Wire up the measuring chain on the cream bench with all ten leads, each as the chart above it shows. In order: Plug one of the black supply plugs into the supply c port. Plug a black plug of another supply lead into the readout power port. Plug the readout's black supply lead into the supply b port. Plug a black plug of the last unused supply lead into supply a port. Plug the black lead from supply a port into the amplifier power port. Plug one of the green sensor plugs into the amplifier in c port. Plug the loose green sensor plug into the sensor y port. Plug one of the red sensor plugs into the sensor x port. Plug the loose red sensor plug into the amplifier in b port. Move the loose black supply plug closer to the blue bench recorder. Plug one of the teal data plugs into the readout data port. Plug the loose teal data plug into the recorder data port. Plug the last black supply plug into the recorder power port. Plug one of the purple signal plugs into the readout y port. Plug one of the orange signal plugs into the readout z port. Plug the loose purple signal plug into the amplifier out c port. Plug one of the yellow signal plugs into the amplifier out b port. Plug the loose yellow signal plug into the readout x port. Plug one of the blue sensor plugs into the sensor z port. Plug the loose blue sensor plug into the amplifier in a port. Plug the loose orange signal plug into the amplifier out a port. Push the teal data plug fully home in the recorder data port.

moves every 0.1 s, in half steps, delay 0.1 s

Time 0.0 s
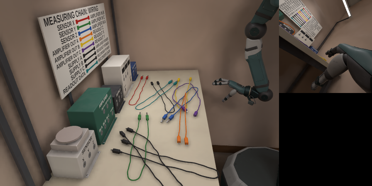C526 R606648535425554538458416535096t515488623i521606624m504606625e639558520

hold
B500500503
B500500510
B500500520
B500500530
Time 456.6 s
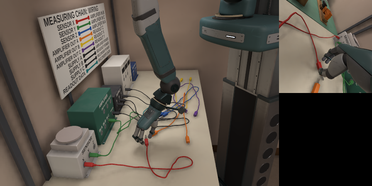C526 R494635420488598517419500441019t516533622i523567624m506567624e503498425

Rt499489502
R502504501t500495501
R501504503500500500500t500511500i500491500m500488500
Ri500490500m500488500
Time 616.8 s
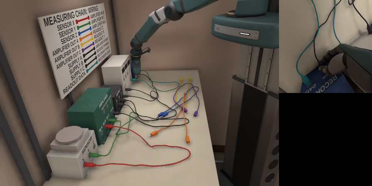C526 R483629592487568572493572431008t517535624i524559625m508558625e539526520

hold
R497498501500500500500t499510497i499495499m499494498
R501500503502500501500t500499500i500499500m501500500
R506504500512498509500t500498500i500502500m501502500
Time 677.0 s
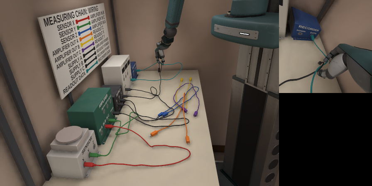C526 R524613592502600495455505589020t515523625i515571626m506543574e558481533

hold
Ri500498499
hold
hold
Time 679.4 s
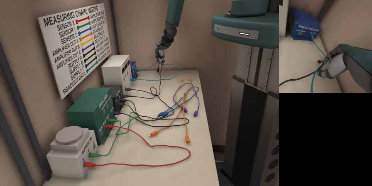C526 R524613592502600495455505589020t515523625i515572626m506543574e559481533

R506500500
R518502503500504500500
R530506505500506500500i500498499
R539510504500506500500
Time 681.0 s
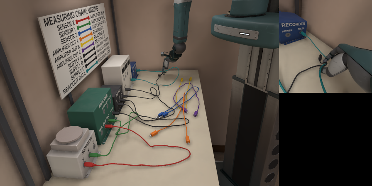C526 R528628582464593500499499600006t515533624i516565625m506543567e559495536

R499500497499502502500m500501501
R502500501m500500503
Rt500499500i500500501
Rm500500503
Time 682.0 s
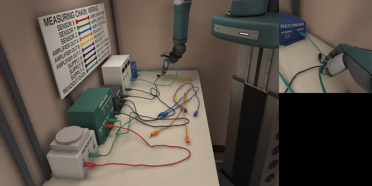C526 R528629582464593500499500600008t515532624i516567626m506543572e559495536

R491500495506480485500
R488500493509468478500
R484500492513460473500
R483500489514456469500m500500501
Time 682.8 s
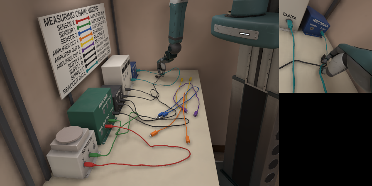C526 R523629579500600508446493584007t515532624i516567626m506543573e553494533

R482504487515454472500t500501500
R478508485514458475500
R474512484514464480500
R469514486511470487500t500501500
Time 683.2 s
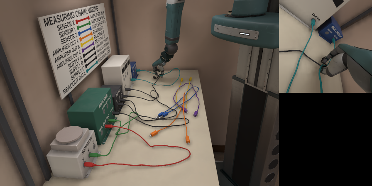C526 R520631576515596522421499561007t515533624i516567626m506543573e549495530

R466516487510478491500
R473516487508482495500
R476510489506488496500i500498500
R487506495503494499500t500493500i500501500m500501501
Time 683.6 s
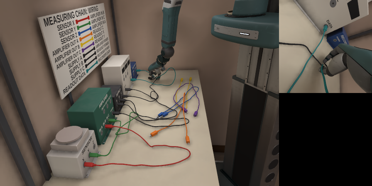C526 R514634574517593531412500547006t515533624i516566626m506543573e545498528

Rt500489500i499505500
Rm500500501
hold
hold
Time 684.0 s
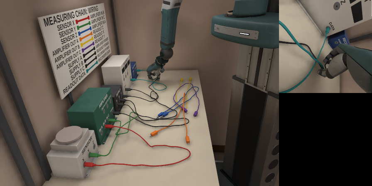C526 R513634574517593532411500546019t515523625i515570626m506544574e545499528

hold
hold
R501490498t500495500i500506500
R503480499t500492500i500509500
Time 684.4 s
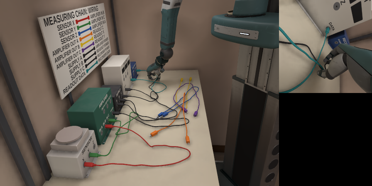C526 R512633574517593532411500546021t515521624i515572626m506543574e545498528

R504470500
R507462505500502500500
R510456508
R512450513500504500500
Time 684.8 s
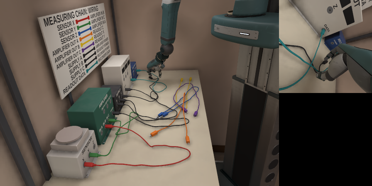C526 R514626574517593532412500547032t515515624i515579626m506543574e546490528

R513446518
R512448519500504500500
R511458517500504500500
R508468514
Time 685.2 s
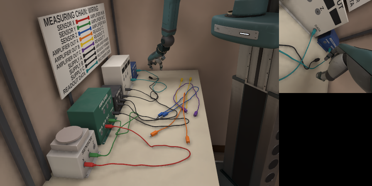C526 R516615578518593532413500549032t515515624i515580626m506543574e549481527

R505482508500502500500
hold
hold
hold
Rt500499500i501501500m500500501
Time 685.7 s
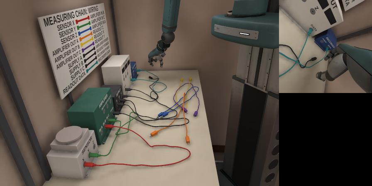C526 R517613579518593532414500550032t515515624i515580626m506543574e550479527

Rt500493501i502508501m499501512
Rt500484501i505517501m498513534
Rt500478499i505519499m499544546
Rt500481497i506517497m501557535
Ri505510498m502545515
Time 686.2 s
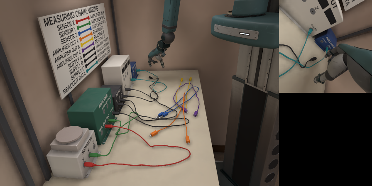C526 R517613579518593532414500550074t515496625i520599626m504570619e550479527

Ri503505499m502524502
hold
Rm500504499
hold
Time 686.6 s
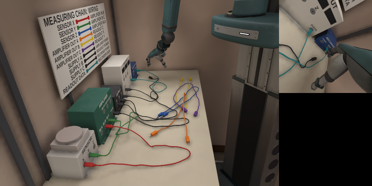C526 R517613579518593532414500550096t515488623i524606624m507606626e550479527

hold
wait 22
R501500496t500502501i500498501m500498500
R513502473t500518502i500485501m500487500
R523506445497500501500i500486501
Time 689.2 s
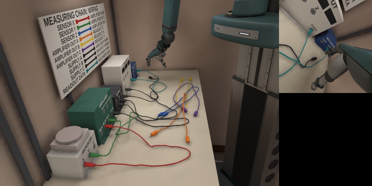C526 R518613577518593532413500550093t515493624i524600626m506602625e550478527

R534510417i500489499m500488500
R543514397497498501500t500510499i500490499m500488500
R548514385497496501500t500512500i500488500m500488500
R552512381496496500500t500513500i500487500m500488500
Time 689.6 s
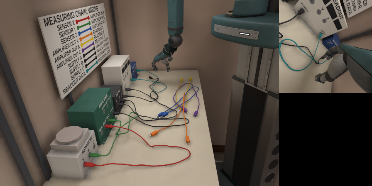C526 R527615555516594530413499549058t515511624i524583625m506585625e548477525

R552512379496496500500t500511500i500488500m500488500
R551512378495494502500t501501500i500499500m500499500
R550514380496494500500t501513497i499493499m500493498
R548516384497492501500t500502500i500498500m500498500
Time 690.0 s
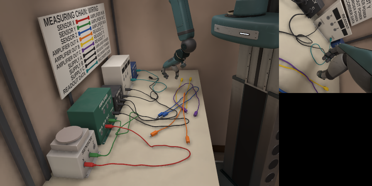C526 R538618529514595528411500545039t515521624i524574625m506576625e542482522

R547518387497490501500t501515497i499491499m500491498
R542520394496490500500t500497501i501500501m500498501
R535520413496490500500t500507499i500496500m500496500
R527516435497490501500t499493501i501503500m500501501
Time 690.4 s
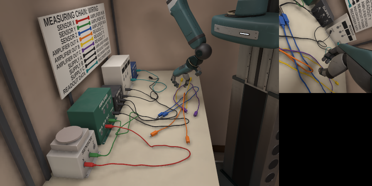C526 R547622506511596527408500539027t516528623i524569625m506570625e534496518

R513508464i500502500
R504502489m500502501
Rt500497501
hold
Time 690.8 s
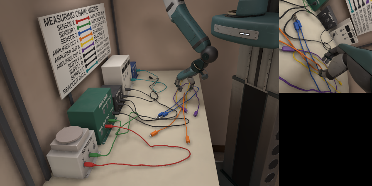C526 R549623502510596527407500536034t515522624i524571625m506571626e532500517

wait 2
B500500503
B500500511
B500500522
B500500533
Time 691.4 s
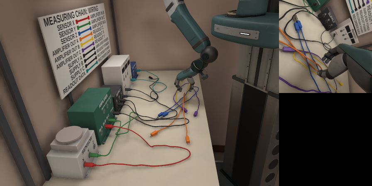C526 R548623501510596527406500534034t515522625i524571625m506571626e531500514

R501500498 B500500543
B500500553
B500500561
B500500568
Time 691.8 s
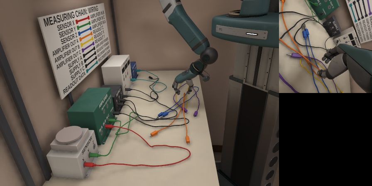C526 R544623492506596528402500521034t515522625i524571625m506571626e524500501

B500500572
B500500576
R498500499 B500500578
B500500578
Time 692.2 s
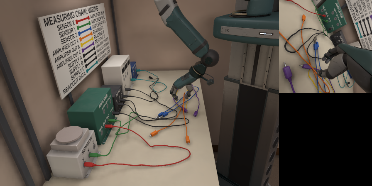C526 R540623476500596528400500498034t515522625i524571625m506571626e518500481

B500500576
B500500573
B501500568
B501500561
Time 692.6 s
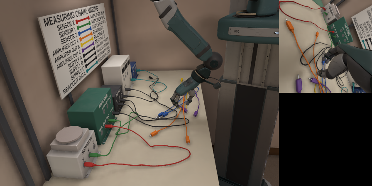C526 R539623460493596527403500475034t515522625i524571625m506571626e517500460

R500500500 B500500553
B500500544
B500500534
R500500500 B500500523
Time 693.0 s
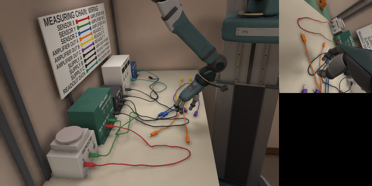C526 R540623450489596526407500462034t515522625i524571625m506571626e518500449

B500500511
B496500502
B485500499
B472500499
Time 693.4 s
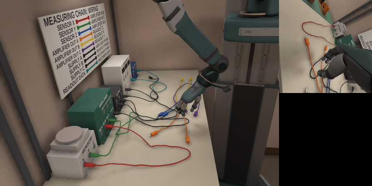C526 R541623448488596526409500458034t515522625i524571625m506571626e520500448

B459500499
B449500498
R501500502 B443500499
B441500499
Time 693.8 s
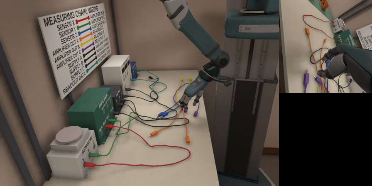C526 R549623466488596526409500458034t515522625i524571625m506571626e528500467

B442500499
B446500499
B454500500
B466500500
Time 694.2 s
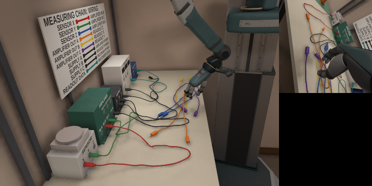C526 R559623489488596526409500458034t515522625i524571625m506571626e537500489

B480500500
B492500499
B499500495
B501500487
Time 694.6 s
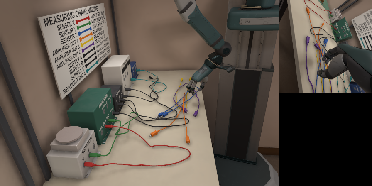C526 R562623496488596526409500459034t515522625i524571625m506571626e539500494

B501500478
B500500469
B500500461
B500500453
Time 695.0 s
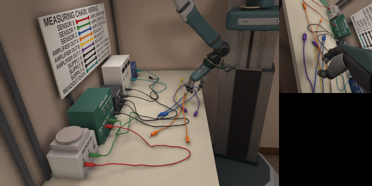C526 R561623501490596527406500466034t515522625i524571625m506571626e538500502

B500500446
R499500503 B500500440
B500500435
R500500500500500500500 B500500430
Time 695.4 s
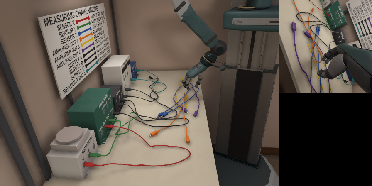C526 R559623513495596528402500483034t515522625i524571625m506571626e538500519

B500500425
B500500422
B500500420
B500500419
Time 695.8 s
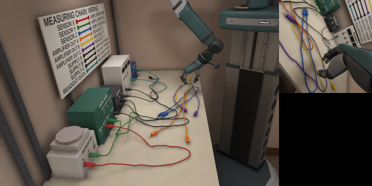C526 R561623529502596529400500505034t515522625i524571625m506571626e542500541

B500500418
B500500419
B500500420
B500500423
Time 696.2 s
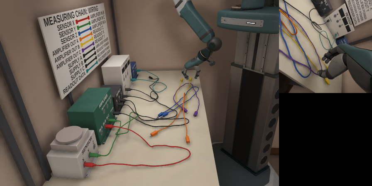C526 R568623546509596527405500530034t515522625i524571625m506571626e551500562

B500500426
B500500431
B500500436
B500500441
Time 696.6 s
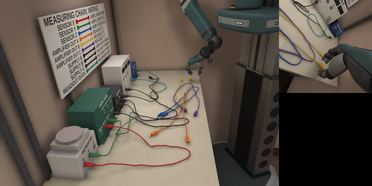C526 R576623559514596525414500550034t515522625i524571625m506571626e564500578

B500500448
B500500456
B500500463
B500500470
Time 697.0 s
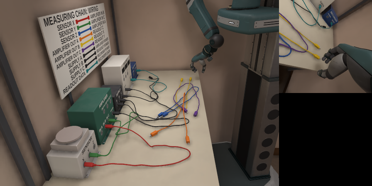C526 R584623567518596522422500563034t515522625i524571625m506571626e573500586

B500500479
B500500488
hold
B500500499
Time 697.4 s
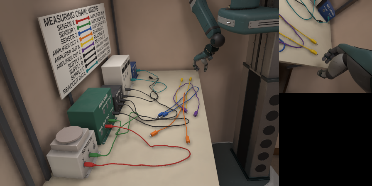C526 R587623569519596521426500567034t515522625i524571625m506571626e577500589

B500500498
B500500496
B500500495
B500500493
